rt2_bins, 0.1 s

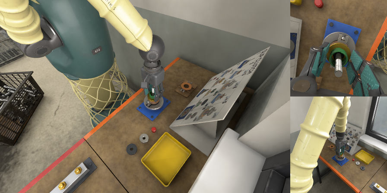R 600 23 107, 0 0 -100, -100 -3 0, 50. Base. Camera 874 -261 588, -47 40 -79, 71 70 -7

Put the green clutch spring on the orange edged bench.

0 128 128 128 128 128 128 181 128 128 128
